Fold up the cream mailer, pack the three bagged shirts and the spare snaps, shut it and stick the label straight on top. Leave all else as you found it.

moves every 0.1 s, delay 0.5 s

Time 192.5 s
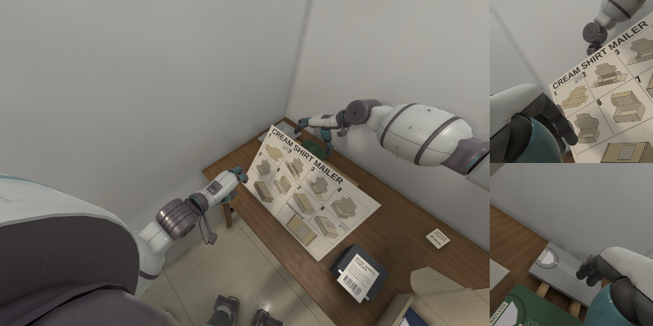C553 R574662400500600499434501575119t521472644i530643645m506644646e637575283 L494651339535582546450557435037t521471653i530413654m506413655e381633217

R500500500
hold
hold
R500521500
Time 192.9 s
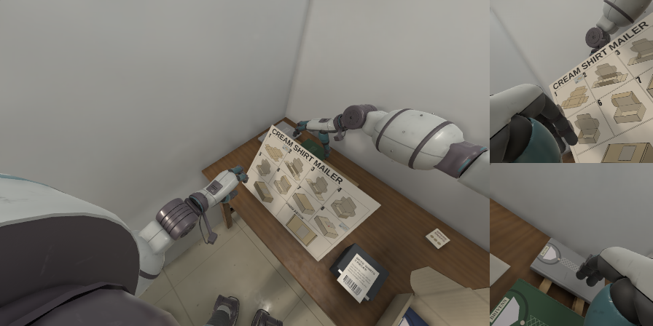C553 R574662400500600500434500576119t521472644i530643645m506644646e637575284 L495651339535582546450557435037t521471653i530413654m506413655e381633217

R500541501
R499547499
R501532500e492515501
R501518499e496506501
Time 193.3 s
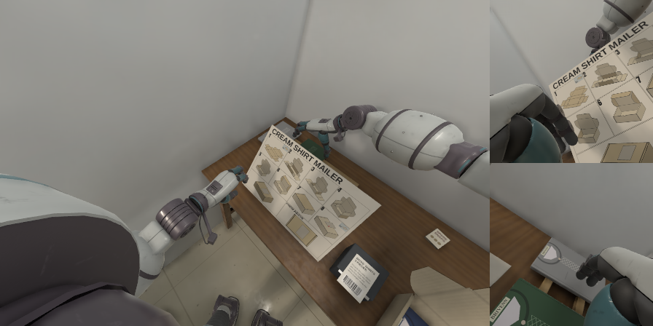C553 R574662400500600500434500576119t521472644i530643645m506644646e638575283 L495650339535582546450557435037t521471653i530413654m506413655e381633217

R500512498
R499506498
hold
hold
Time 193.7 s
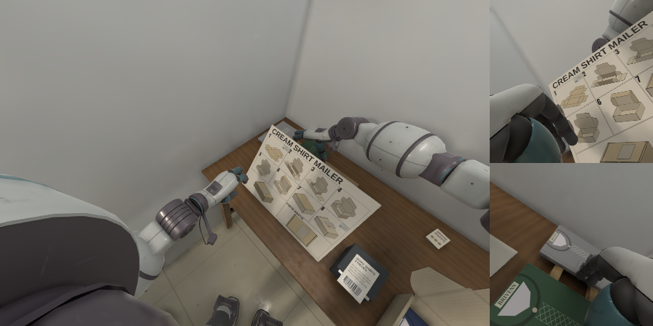C553 R574677400500600499434500575119t521472644i530643645m506644646e633583284 L494650339535582546450557435037t521471653i530413654m506413655e381633217

Rt500502501i500499501m500498501
Rt500505503i500495503m500495503
R500500500i500495503m500495503
Rt500504502i500495503m500495503
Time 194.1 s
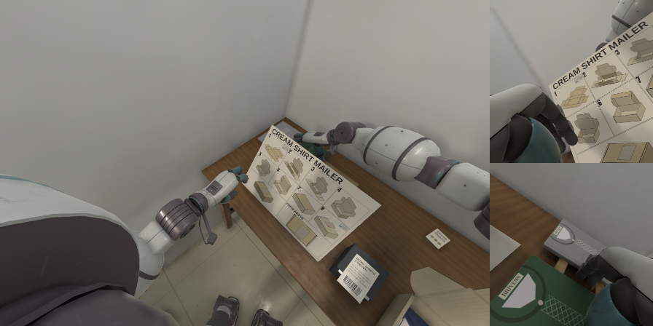C553 R574680399500600500434500576119t521472644i530643645m506644646e632584284 L494650339535582546450558435037t521471653i530413654m506413655e381633217

Rt500501501i500496503m500496503
Rt500497498i500496503m500496503
Ri500495503m500496503
Ri500494503m500495503
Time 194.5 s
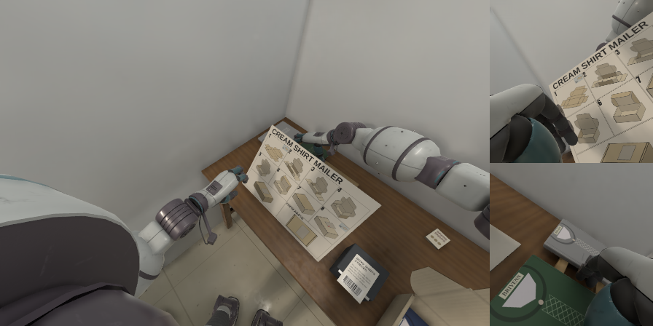C553 R574680399500600500434500576119t521476646i530639648m506640649e632584284 L494650339535582546450557435037t521471653i530413654m506413655e381633217

Rm500494502
Ri500499500m500494501
Ri500501499m500495500
Rm500495500
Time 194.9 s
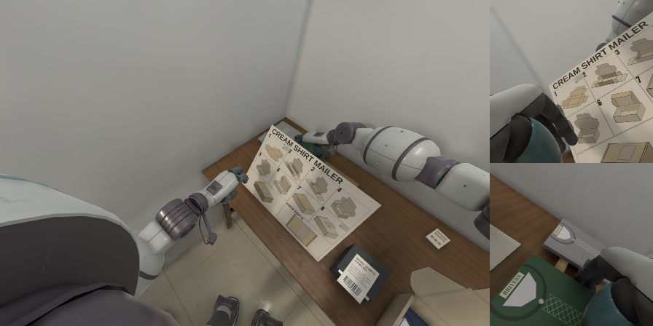C553 R574680399500600500434500576119t521475645i530634651m506635652e632584284 L494650339535582546450557435037t521471653i530413654m506413655e381633217

Rt500505502i500497501m500498500
Rt500517506i500488504m500494501
R500499500t500528508i500480505m500490501
R500494500t500529506i500479504m500486501
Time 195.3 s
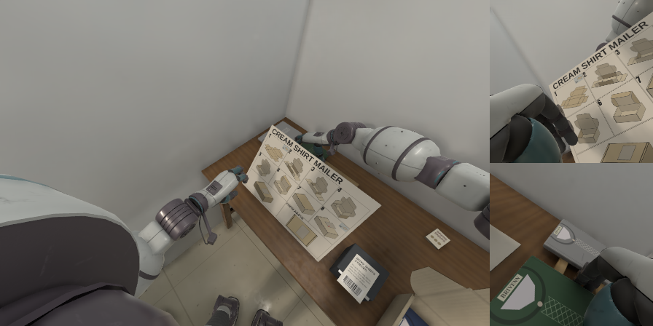C553 R574680399500600500434500576119t521474644i530632652m506628654e632584284 L494650339535582546450557435037t521471653i530413654m506413655e381633217

R500487500i499478505m500485501
R500474501t499525504i499477505m500484501
R500466501t497524504m500483501
R500475501i500475505
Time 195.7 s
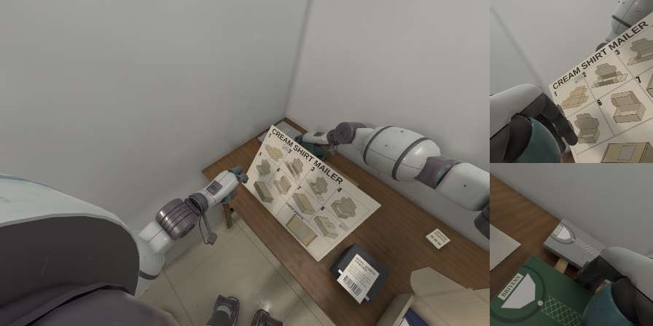C553 R574680399500600499434501576119t522479648i530631653m506629654e632584284 L494650339535582546450557435037t521471653i530413654m506413655e381633217

R500491499
hold
hold
Rt496524504
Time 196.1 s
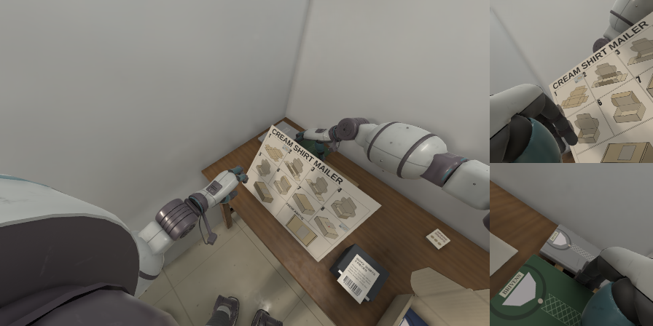C553 R574671399500600500434500575119t523481649i530632652m506630654e635580283 L494650339535582546450558435037t521471653i530413654m506413655e381633217

hold
R501488499e504491500
R502466499e510480498
R503447499e514472495
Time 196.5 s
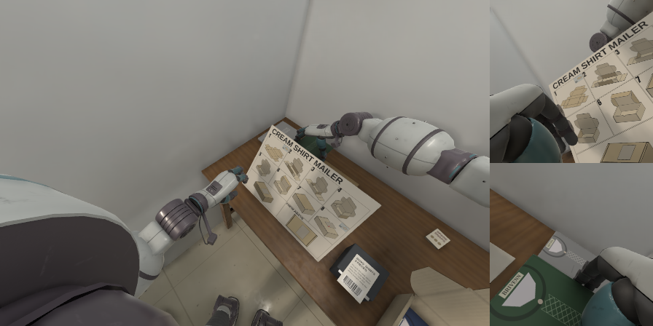C553 R574668399500600500434500576119t523480648i530631653m506630654e636579283 L494650338535582546450557435037t521471653i530413654m506413655e381633217

R502443497t497523504m501482502e514471494
R501444496e513472495
R500443497e511473497
R498443496500501500500e511473495
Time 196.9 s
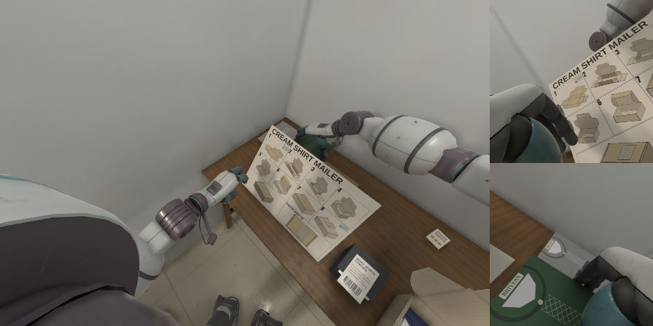C553 R575660399500600500434500576119t522480648i530631653m506630654e638575282 L494650339535582546450558435037t521471653i530413654m506413655e381633217

R496443493500503501500e512472492
R492446485500505501500e513473488
R485451477500506501500t498522504i499476505e513475486
R478460470501506501500e513480485
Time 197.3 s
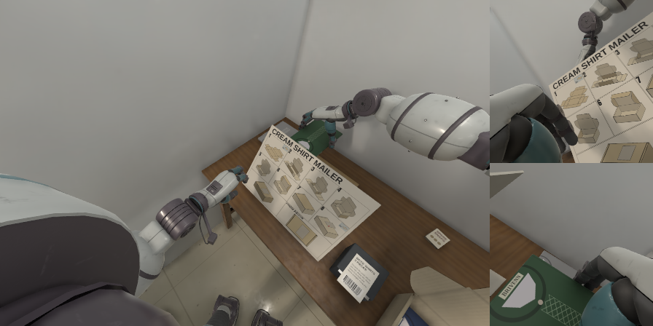C553 R575640398500600500435500576119t521480648i530630653m507630654e643564280 L494651339535582546450557435037t521471653i530413654m506413655e381633217

R472471465501506501500e511485485
R468482461501506501500e510491486
R465488458501506501500e507495488
R463495455500506501500e506500490
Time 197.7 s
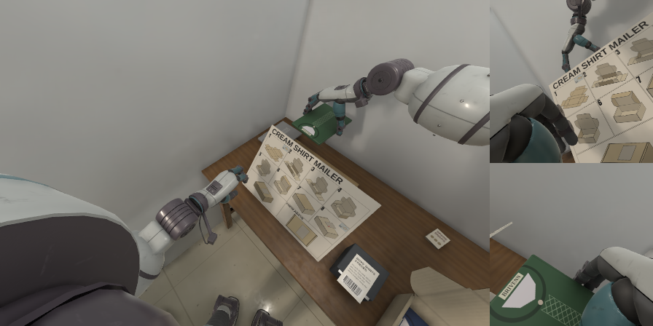C553 R571615391499600502440498580119t521480648i530630653m507629654e649553276 L495651339535582546450558435037t521471653i530413654m506413655e381634217

R464497455500506501500e504503492
R465499455501506501500t498521503i499475505m500482501e502505495
R463500455501506501500e499508500
R462500455500506501500e496510505
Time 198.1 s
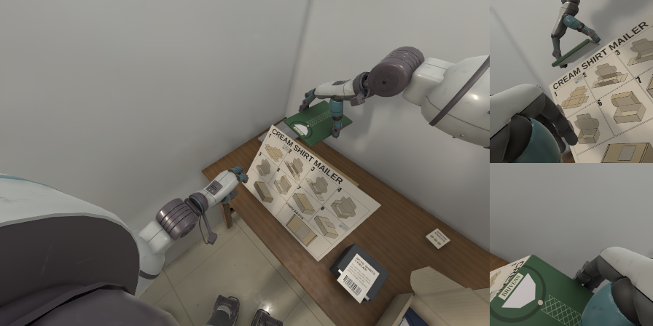C553 R559609377499600504447496585119t521480648i530630653m507629655e653549270 L494651339535582546450557435037t521471653i530413654m506413655e381633217

R461500457500506501500e493511510
R470500467500504501500e493509510
R484501483500502500500e496504507
R497500496t499520503
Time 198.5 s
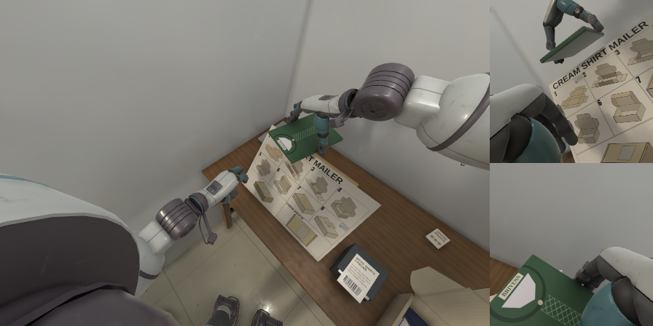C553 R543608356497600506456494590119t521480648i530630653m506629654e654551268 L494651339535582546450557435037t521471653i530413654m506413655e381633217

hold
hold
hold
hold
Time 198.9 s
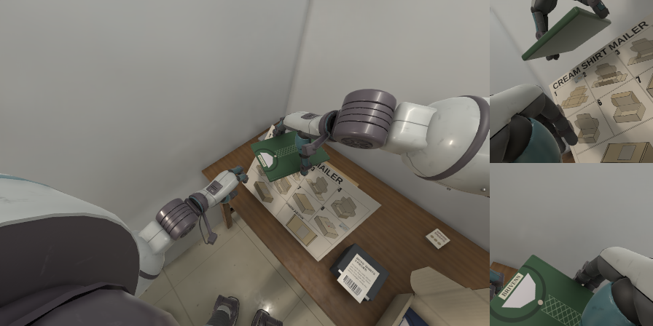C553 R533608345497600507461493592119t521480648i530630653m506629654e652555271 L495650339535582546450557435037t521471653i530413654m506413655e382633217

Rt498519503i499474505 B498499494
B494497483
B488494470
B483492458
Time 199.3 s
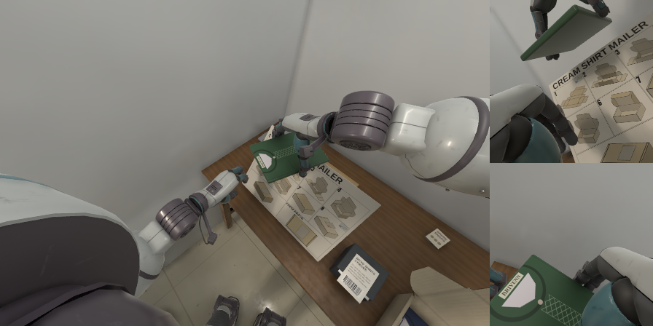C553 R533608345497600506461493592119t522480648i530630653m506629654e652554271 L494650339535582546450557435037t521471653i530413654m506413655e381633217

B479490447
B476489437
Rt497518503 B473488429
B470488424
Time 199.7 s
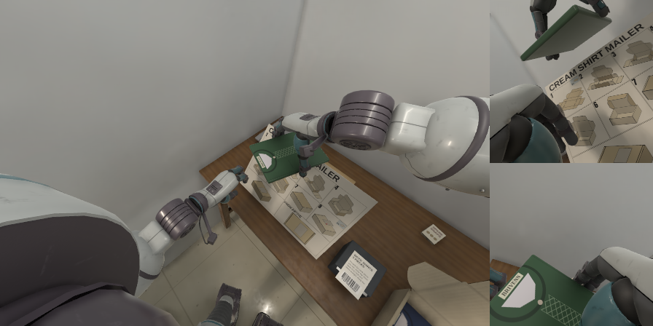C553 R533608345497600506461494592119t522480648i530630653m506629654e651554273 L495651338535582546450557435037t521471653i530413654m506413655e382633215

B469487420
B468487418
B468486418
B469487420
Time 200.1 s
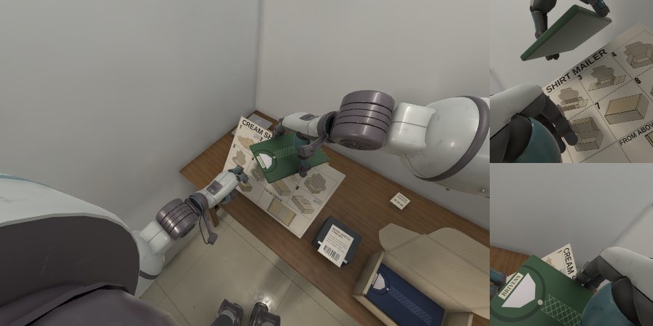C553 R533608345497600506461493592119t522479648i530630653m506629655e650554276 L494651339535582546450557435037t521471653i530413654m506413655e381633215

B471487424
B473488431
B476490439
B480492449
